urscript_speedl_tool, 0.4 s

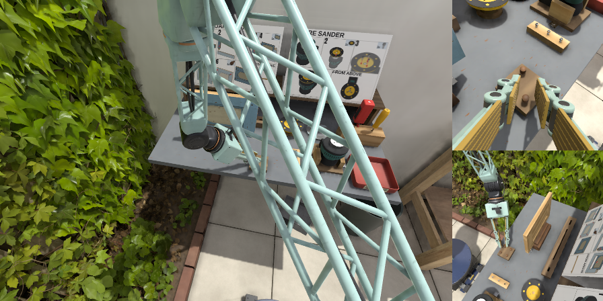R 119 706 577, 65 71 27, 38 0 -92, 27. Camera 1582, 0 75 66, 100 0 0

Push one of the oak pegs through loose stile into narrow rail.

speedl(in_tool([-0.031, 0.000, 0.030, -0.01, 0.01, 0.00]), a=5)
rq_move(255)
